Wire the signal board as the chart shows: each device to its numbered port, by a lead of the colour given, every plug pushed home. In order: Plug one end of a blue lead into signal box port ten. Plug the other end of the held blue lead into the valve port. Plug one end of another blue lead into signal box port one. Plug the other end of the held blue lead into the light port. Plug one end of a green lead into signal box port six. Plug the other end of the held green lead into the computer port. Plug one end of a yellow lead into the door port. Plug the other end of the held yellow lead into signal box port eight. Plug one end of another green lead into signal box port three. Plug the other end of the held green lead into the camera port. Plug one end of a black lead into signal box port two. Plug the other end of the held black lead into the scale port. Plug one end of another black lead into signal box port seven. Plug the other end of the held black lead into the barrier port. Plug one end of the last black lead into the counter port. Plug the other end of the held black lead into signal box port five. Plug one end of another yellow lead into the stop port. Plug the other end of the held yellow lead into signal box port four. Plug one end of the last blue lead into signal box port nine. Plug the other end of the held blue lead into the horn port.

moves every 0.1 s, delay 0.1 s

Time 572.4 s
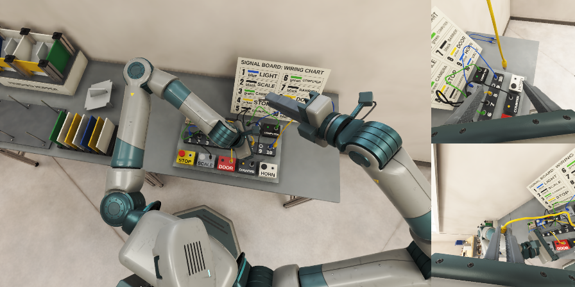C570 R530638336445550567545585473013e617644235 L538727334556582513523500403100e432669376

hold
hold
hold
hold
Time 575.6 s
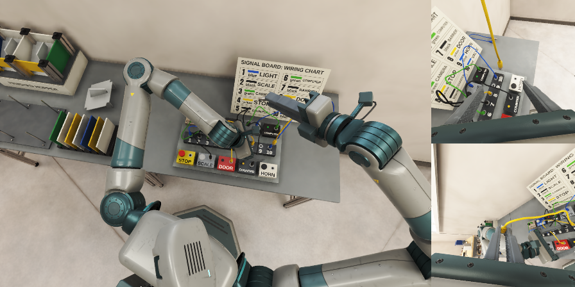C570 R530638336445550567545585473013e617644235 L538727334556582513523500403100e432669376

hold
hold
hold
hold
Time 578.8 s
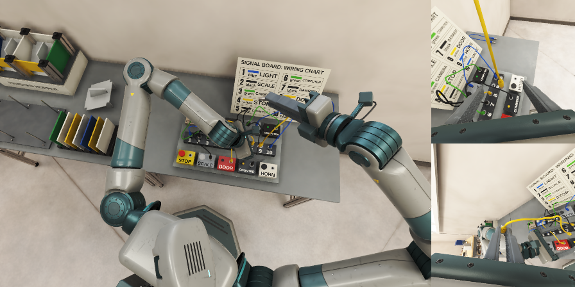C570 R530638336445550567545585473013e617644235 L538727334556582513523500403100e432669376

hold
hold
hold
hold
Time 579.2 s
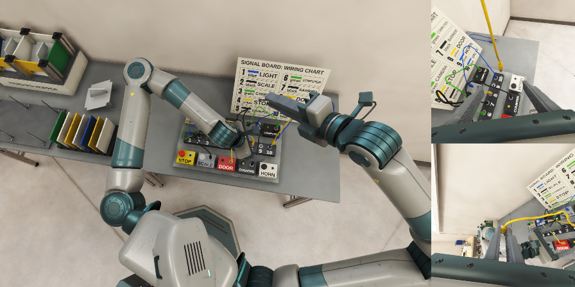C570 R530638336445550567545585473013e617644235 L538727334556582513523500403100e432669376

hold
hold
hold
hold
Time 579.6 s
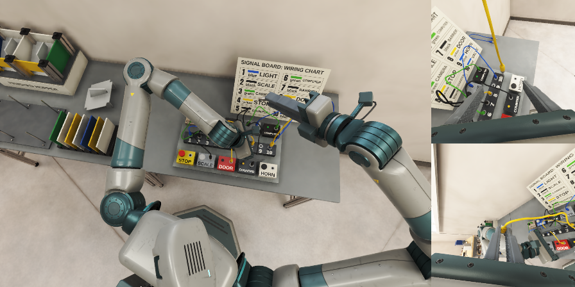C570 R530638336445550567545585473013e617644235 L538727334556582513523500403100e432669376

hold
hold
hold
hold
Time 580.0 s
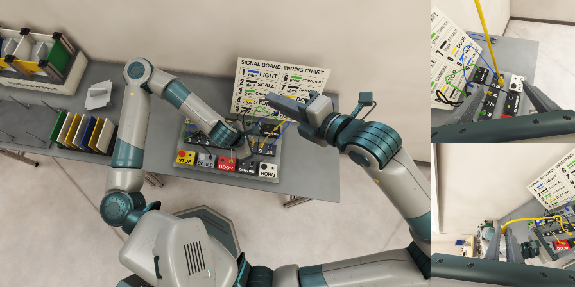C570 R530638336445550567545585473013e617644235 L538727334556582513523500403100e432669376

hold
hold
hold
hold
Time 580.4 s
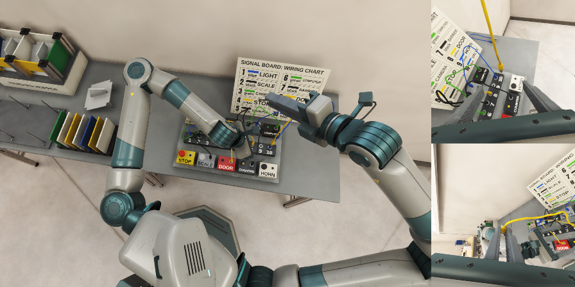C570 R530638336445550567545585473013e617644235 L538727334556582513523500403100e432669376

hold
hold
hold
hold
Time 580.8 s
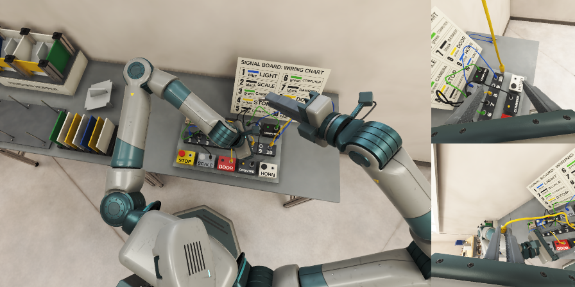C570 R530638336445550567545585473013e617644235 L538727334556582513523500403100e432669376

hold
hold
hold
hold
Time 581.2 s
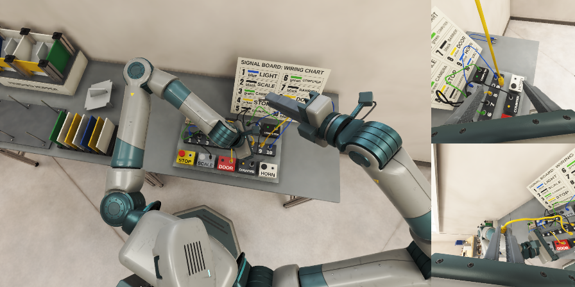C570 R530638336445550567545585473013e617644235 L538727334556582513523500403100e432669376

hold
hold
hold
hold
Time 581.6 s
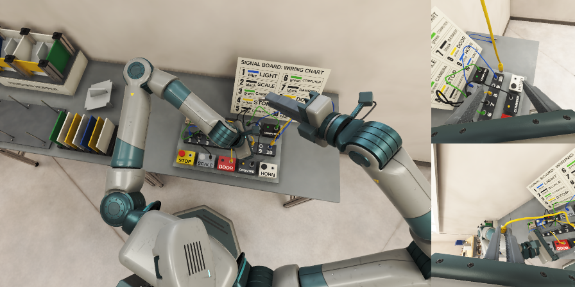C570 R530638336445550567545585473013e617644235 L538727334556582513523500403100e432669376

hold
hold
hold
hold
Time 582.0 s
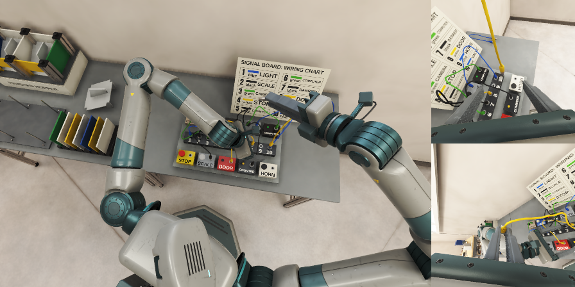C570 R530638336445550567545585473013e617644235 L538727334556582513523500403100e432669376

hold
hold
hold
hold
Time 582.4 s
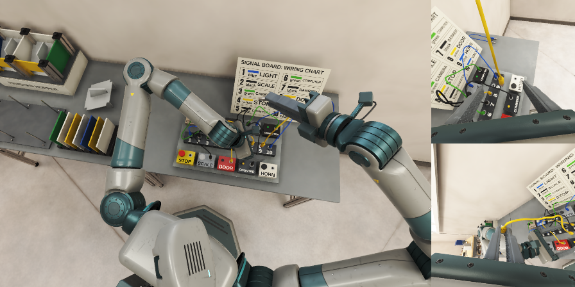C570 R530638336445550567545585473013e617644235 L538727334556582513523500403100e432669376

hold
hold
hold
hold
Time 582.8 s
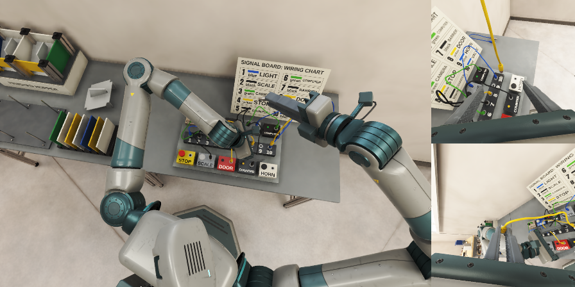C570 R530638336445550567545585473013e617644235 L538727334556582513523500403100e432669376

hold
hold
hold
hold
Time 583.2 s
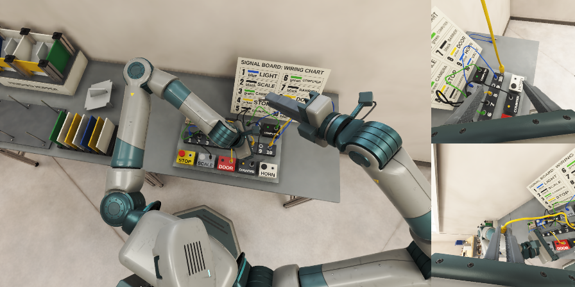C570 R530638336445550567545585473013e617644235 L538727334556582513523500403100e432669376

hold
hold
hold
hold
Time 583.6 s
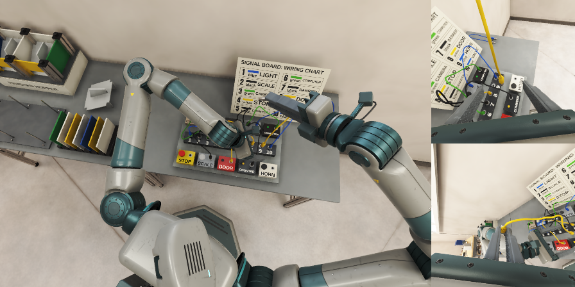C570 R530638336445550567545585473013e617644235 L538727334556582513523500403100e432669376

hold
hold
hold
hold
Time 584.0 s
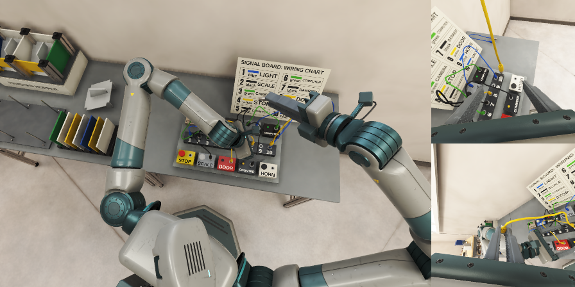C570 R530638336445550567545585473013e617644235 L538727334556582513523500403100e432669376

hold
hold
hold
hold
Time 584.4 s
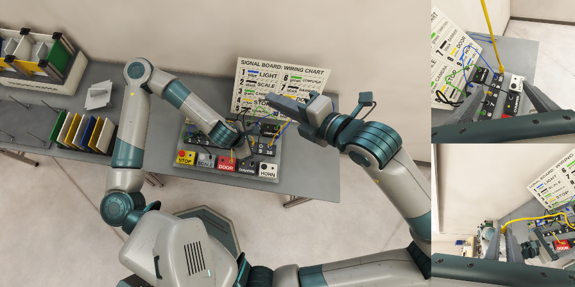C570 R530638336445550567545585473013e617644235 L538727334556582513523500403100e432669376

hold
hold
hold
hold
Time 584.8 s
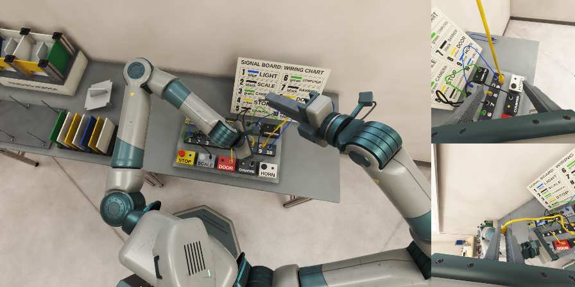C570 R530638336445550567545585473013e617644235 L538727334556582513523500403100e432669376

hold
hold
hold
hold
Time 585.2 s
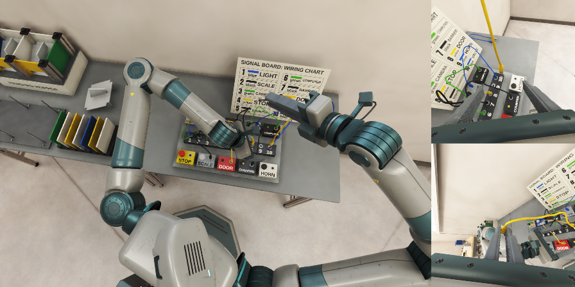C570 R530638336445550567545585473013e617644235 L538727334556582513523500403100e432669376

hold
hold
hold
hold
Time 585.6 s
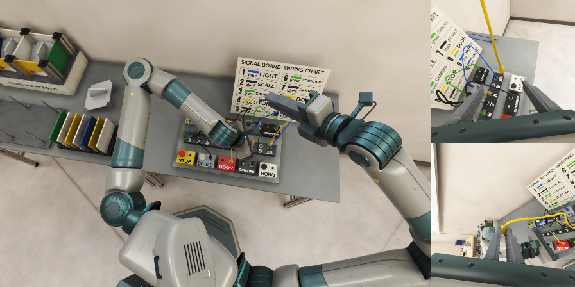C570 R530638336445550567545585473013e617644235 L538727334556582513523500403100e432669376

hold
hold
hold
L511490503e508492497
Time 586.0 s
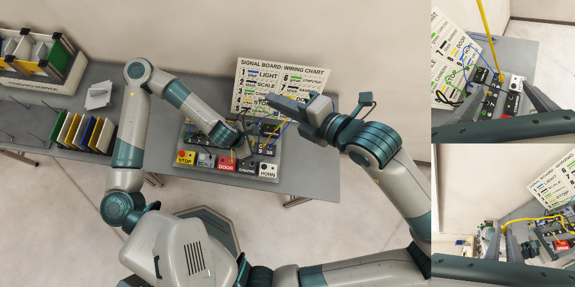C570 R530638336445550567545585473013e617644235 L538727334556582513523500403100e432669376

L525481506
L539477509
L544480511500500500460
L534487512500500500460
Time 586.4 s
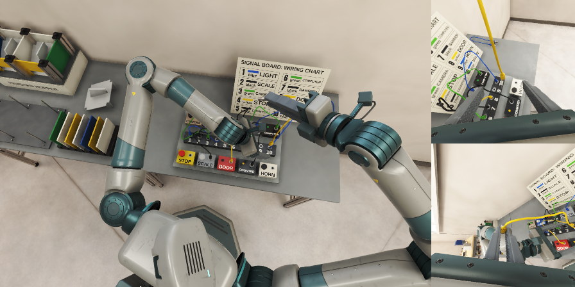C570 R530638336446550567545585473013e617644235 L544723336555582513523500403100e437666374

L520492513501500499460
L506496514501500499460
L497498515501500499463
L491500515
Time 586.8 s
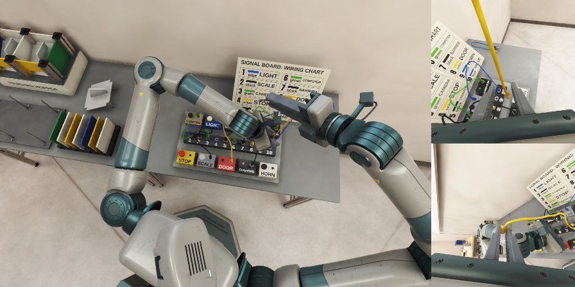C570 R531638336445550567545585473013e617644235 L553720340555582513523500403026e442665373

L487502513
L486508505
L486515497
L490517491
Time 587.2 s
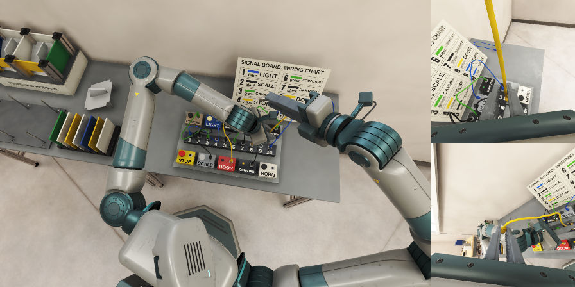C570 R530638336445550567545585473013e617644235 L550721344556582514523500403018e438667374

L494516489
L499512487
L501508486
L501504489
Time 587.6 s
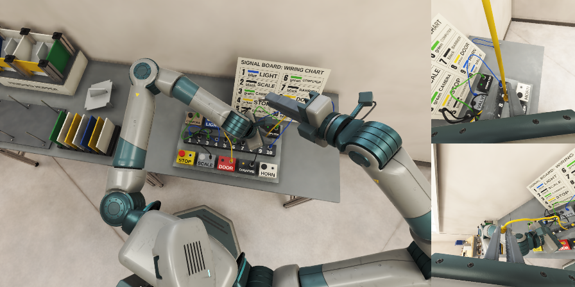C570 R530638336445550567545585473013e617644235 L548726341556582514523500403018e438670375

hold
hold
L499499499499500500482
hold
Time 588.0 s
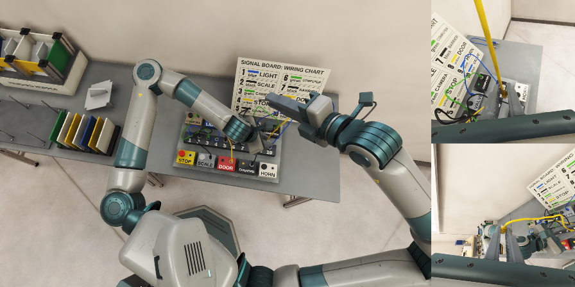C570 R530638336445550567545585473013e617644235 L549728339555582514523501403018e440670375

hold
hold
hold
hold
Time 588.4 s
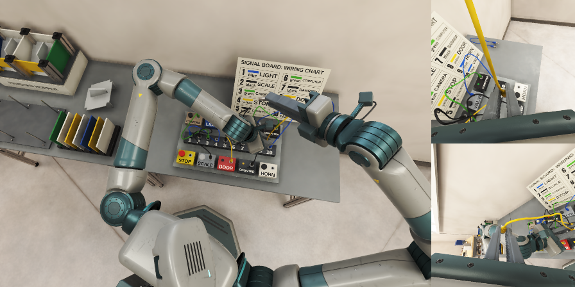C570 R530638336445550567545585473013e617644235 L549728339555582513524500403012e439670375

hold
hold
L498499500
hold
hold
L498499499
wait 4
R500508499501499497500 L499501503
R502518498502498494500 L499503507
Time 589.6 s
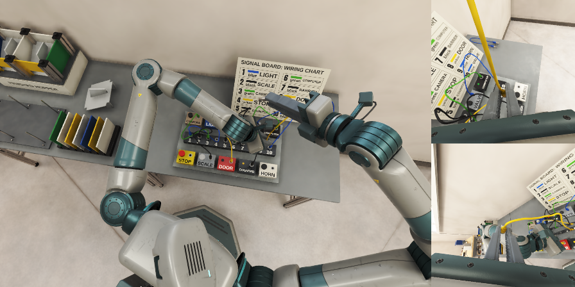C570 R530638336445550567545585473013e617644235 L548728339555582513523500403012e439670375

R504532498503496489500e505509498 L500506514
R505542497504495485500 L501509520501499499500
R506550497504493481500 L501511525
R507555496504492478500 L501512527e491510503
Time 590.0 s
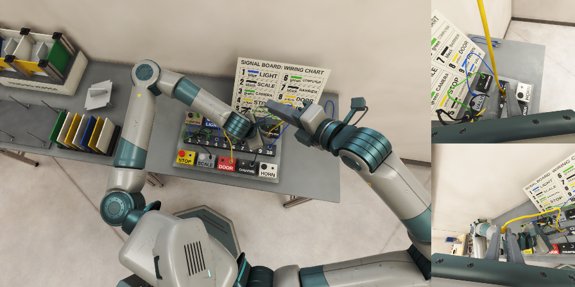C570 R532648335449554567556580478013e619646234 L549730344555582514524500403012e438672376

R508557496504491477500 L500512528500499500500
R508558496504491477500e505512502 L498512528
R508558496503491477500e505512503 L494512527
R507559496503490477500e504511504 L489511526
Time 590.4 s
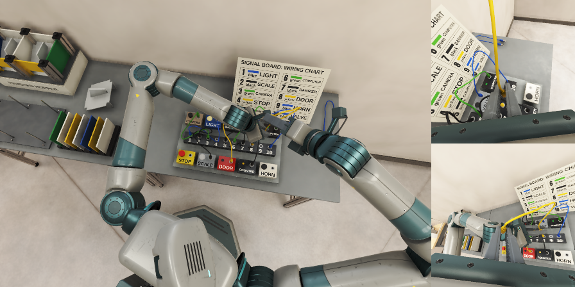C570 R535667334457563565576564488013e621650234 L549734353555582514525500403012e434675377

R507558496502490477500e504512507 L484510522
R507559497502489478500e503513509 L480508519
R505559497501489478500e502512513 L481506513
R504559498501488478500e500512517 L484504509500499500500
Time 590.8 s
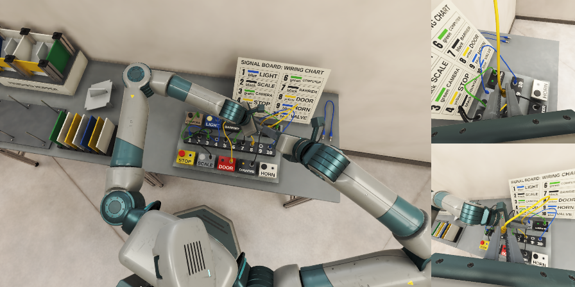C570 R538686334467570563590543500013e622654235 L544738360556582514525500403012e428678378

R501559500500488478500e498510522
R498558502500488478500e495508528 L495500502
R493558504500487479500e491508535
R489557506499488479500e489507541
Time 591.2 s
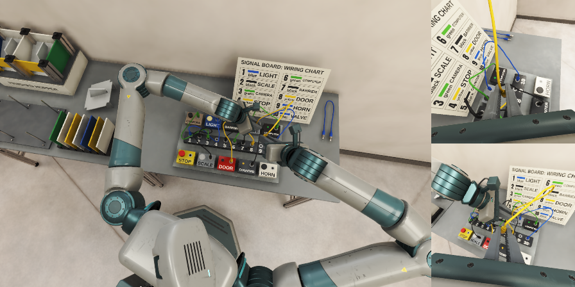C570 R538706334476577559597520513013e621657241 L542738362555582514525500403012e423679378

R483556508499489483500e485510546
R480553510499492487500
R480545509499495492500
R483535507
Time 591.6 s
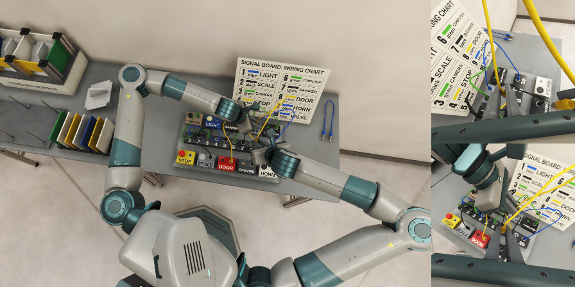C570 R533724337484582556597502524013e617660255 L541738362555582515526500403012e423679378

R489521504
hold
hold
hold
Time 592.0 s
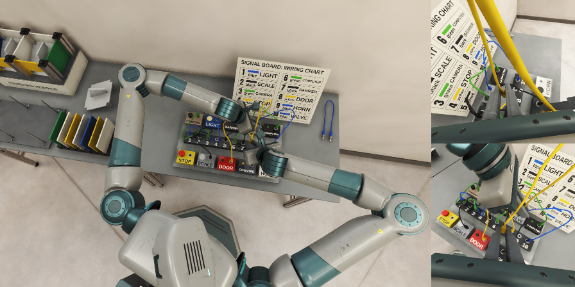C570 R530731339485582555597500525013e614664263 L541738362555582514526500403012e423679378

hold
hold
hold
R500499499
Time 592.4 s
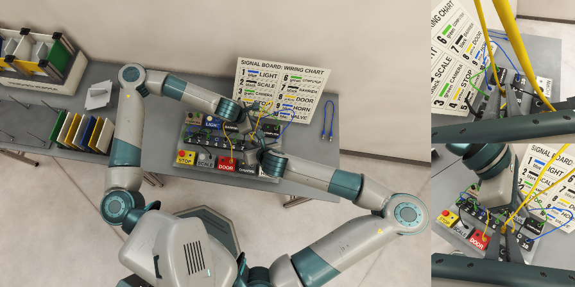C570 R530731339485582555597500525013e614664263 L541738362555582514526500403012e423679378

R501499499
hold
hold
hold
hold
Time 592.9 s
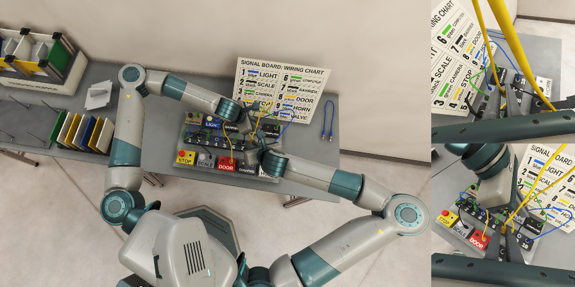C570 R530731339485582555597500525013e615664263 L541738362555582514526500403012e423679378

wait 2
R499500499 L490500499501499499500
R499502500 L480501499
R498504502 L464503499501497499500
R497506503 L451504499500496499500
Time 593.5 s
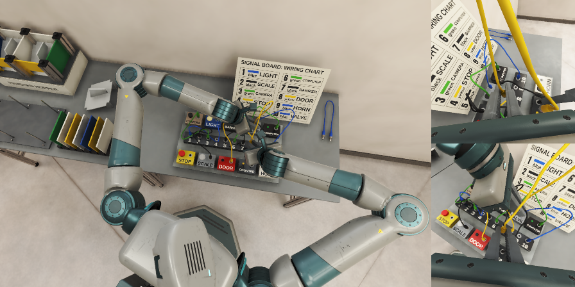C570 R531732339485582555597500525013e615664263 L538739362556581516526500404012e421680378

R497507504 L440506499500495499500
R497508504 L434507498500494499500
R497508504 L432509498500494499500
R497508504 L433513499501494499500e433514485
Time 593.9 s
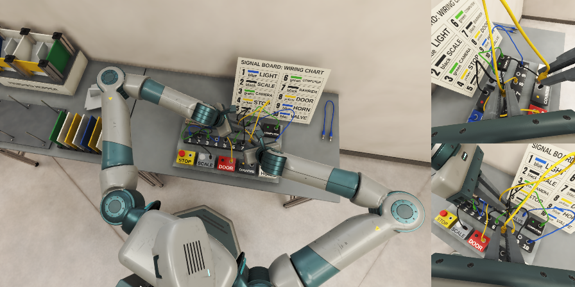C570 R530734341485582555597500525013e614666265 L519741362556580519532500405012e404682377

R498508504 L440525499501493499500e439519485
R498509504 L451537500501494498500
R498509504501500500500 L470548501500494498500
R499509504 L486553502500495499500
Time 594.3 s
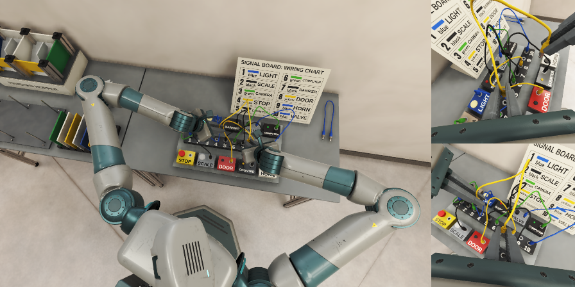C570 R529737342485582555597500525013e614668267 L501749362556579524538500408012e384688372

R499506503 L498548501
R500504502 L502538501
R500502501 L502522499
L501510498
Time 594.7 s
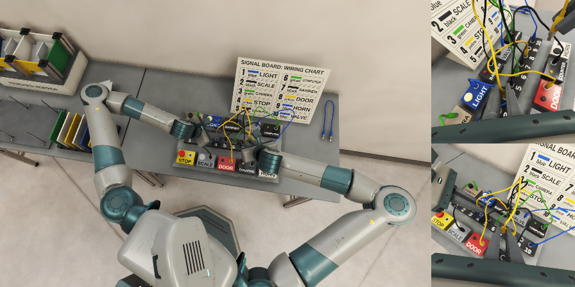C570 R529739344485582556597500525013e613670269 L499765363556579526542500409012e381699371

hold
hold
hold
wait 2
L501499499
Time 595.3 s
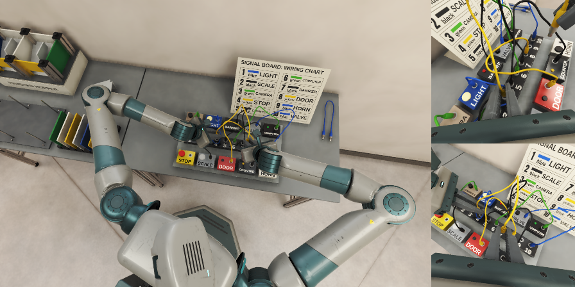C570 R529740344485582556597500525013e613671269 L499766363556579526542500409012e382701371

hold
R500499498 L502499499
L501499499
hold
hold
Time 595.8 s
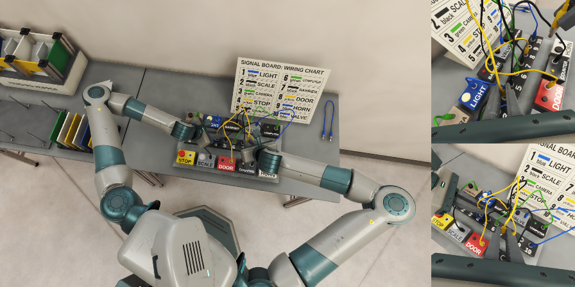C570 R529740344485582556597500525013e613671269 L500766363556579526542500409012e382701371

L498504499
L498509499
L499511499
L501510500
L502508500
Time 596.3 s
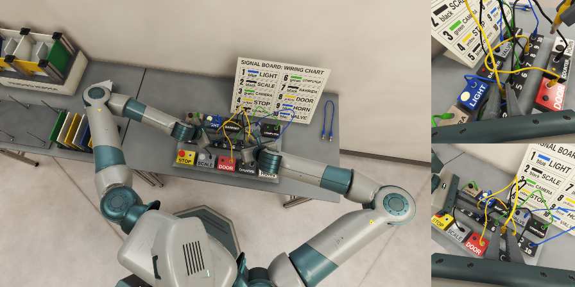C570 R529740344485582556597500525013e613671269 L499768363556579526542500409012e382703371

L502507500
L501506499
L500505499
hold
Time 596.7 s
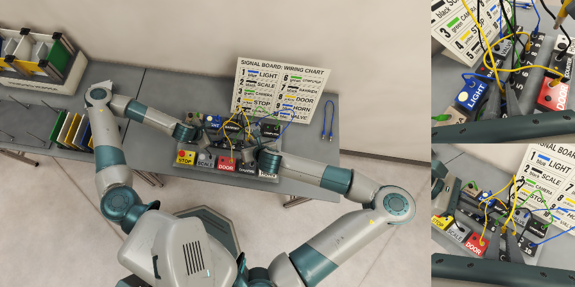C570 R529740344485582556597500525013e613671269 L500771364556579526542500409012e382704371

hold
hold
hold
L500505499
L500509499
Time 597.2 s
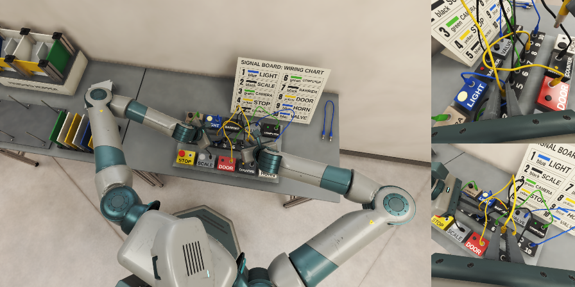C570 R529740344485582556597500525013e613671269 L500772364556579526542500409012e382705371

L500513499
L500514499
hold
L500510499
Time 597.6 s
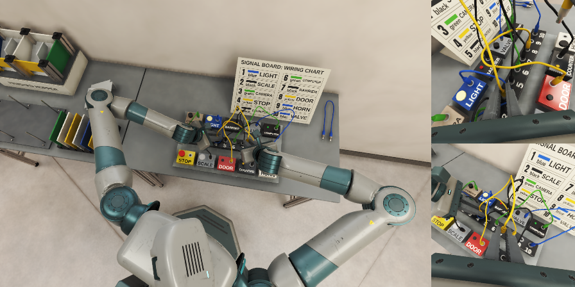C570 R529740343485582556597500525013e613671269 L500774364556578526542500409012e382706371

hold
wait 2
L500502499
L500497499
L500495499
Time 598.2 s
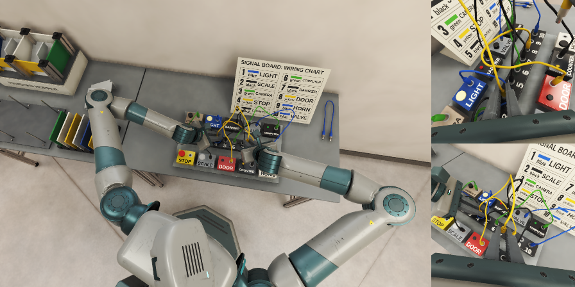C570 R529740344485582556597500525013e613671269 L500774364557578526542500409012e382707371

hold
hold
hold
hold
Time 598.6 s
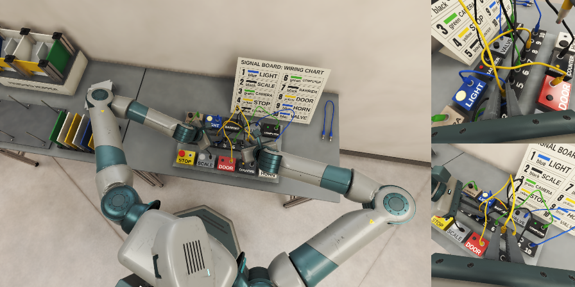C570 R529740344485582556597500525013e613671269 L500774364556579525542500409012e383706371

hold
L500502498
L499507498
L499508498
hold
